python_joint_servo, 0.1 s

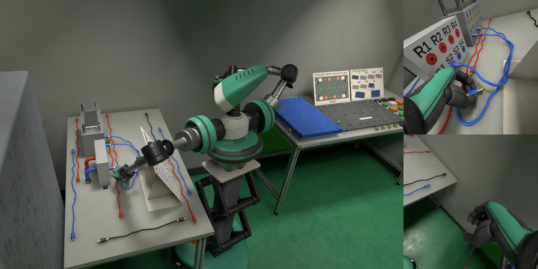R joints -1 131 26 128 103 -55 58, 414 -201 1204, 0 0 -100, 100 0 0, 28, tips 15 25 124, 21 68 125, 4 68 126, -12 69 122, -28 71 109. L joints 58 116 -104 112 -156 -7 -92, 288 508 881, 18 -31 -93, -94 -35 -7, 11, tips 15 -34 125, 24 -59 125, 7 -62 125, -10 -43 56, -22 -42 51. Torso joints 320. Base. Camera -980 947 2093, 66 -50 -56, -56 -83 8
right.servo_j([-0.016, 2.287, 0.462, 2.240, 1.796, -0.968, 1.010])
right.gripper.move(0.028)
right.move_thumb(0.015, 0.025, 0.124)
right.move_index(0.021, 0.068, 0.125)
right.move_middle(0.004, 0.068, 0.126)
right.move_ring(-0.012, 0.069, 0.122)
right.move_little(-0.028, 0.071, 0.109)
left.servo_j([1.012, 2.030, -1.819, 1.953, -2.730, -0.124, -1.606])
left.gripper.move(0.011)
left.move_thumb(0.015, -0.034, 0.125)
left.move_index(0.024, -0.059, 0.125)
left.move_middle(0.007, -0.062, 0.125)
left.move_ring(-0.010, -0.043, 0.056)
left.move_little(-0.022, -0.042, 0.051)
torso.move(0.320)
base.move(0.000, 0.000, 0.000)

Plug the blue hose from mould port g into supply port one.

right.servo_j([-0.013, 2.285, 0.464, 2.239, 1.799, -0.970, 1.008])
right.move_thumb(0.015, 0.025, 0.125)
left.servo_j([0.979, 2.001, -1.814, 1.914, -2.669, -0.191, -1.704])
left.gripper.move(0.000)
left.move_thumb(0.017, -0.054, 0.118)
left.move_index(0.022, -0.051, 0.122)
left.move_middle(0.006, -0.053, 0.121)
left.move_ring(-0.010, -0.042, 0.056)
